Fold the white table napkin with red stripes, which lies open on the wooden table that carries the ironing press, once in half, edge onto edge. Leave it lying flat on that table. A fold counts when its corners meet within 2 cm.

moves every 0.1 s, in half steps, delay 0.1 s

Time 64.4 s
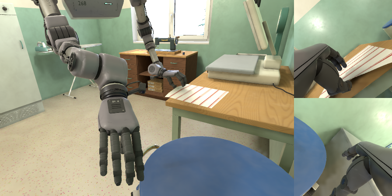C522 R487564321498597475533477409096t515488623i526605624m505606625r484606622l460602603e423506413 L548585502552577463442564550034t515479624i523430625m505430625r487430622l467428610e496502580

L497506502t500497500i500505500m500505500r500505500l501504500
L495504503t500497500i500505500m500505500r500505500l501505500
L496504505t500497500i500505500m500505500r500505500l501505500
L496504505t499497500i500505500m500505500r500505500l501506500
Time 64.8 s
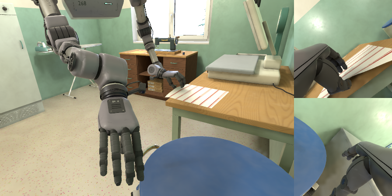C522 R487564321498597475533477409096t515488623i526605624m505606625r484606622l460602603e423506413 L548586502552577463442564550025t516476624i522436625m505436625r488436622l468433610e495502579

L496504505t499497500i500505500m500505500r500505500l501506500
L495504503t500496500i500505500m500505500r500505500l501506500
L495506503t500496500i499505500m500505500r500505500l501506500
L497504502t500496500i499506500m500505500r500505500l501506500
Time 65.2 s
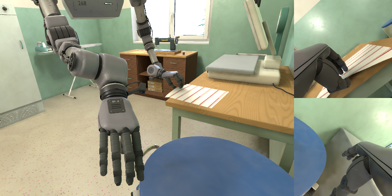C522 R487564321498597475533477409096t515488623i526605624m505606625r484606622l460602603e423506413 L547587503552577463442564550015t515472624i521442626m505442625r488442622l469440610e494502579

L498504504t500496500i499506500m500505500r500506500l501506500
L498504504t500496500i499506499m500505500r501506500l501507499
Lt500496500i499506499m500505500r501506500l501507499
Lt500495500i500505499m500505500r500505500
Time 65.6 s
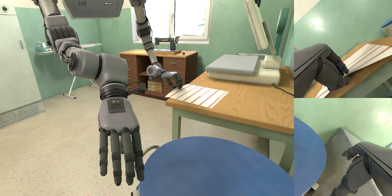C522 R487564321498597475533477409096t515488623i526605624m505606625r484606622l460602603e423506413 L546588504552577463442564550005t515468624i521448626m505447625r489448622l471447610e494503579

Lt500495500m500505500
Lt500493500
Lt500496499i500501500m500502499
Lt501490497i500504498m500504498
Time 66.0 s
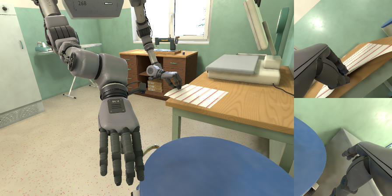C522 R488564321498597475533477409096t515488623i526605624m505606625r484606622l460602603e423506413 L546588504553576463442564550001t515467626i521451625m505451626r489453622l472452609e494503579

Lt501485496i499507498m500505498
Lt502482495i499507497m500506498
Lm500505498
hold
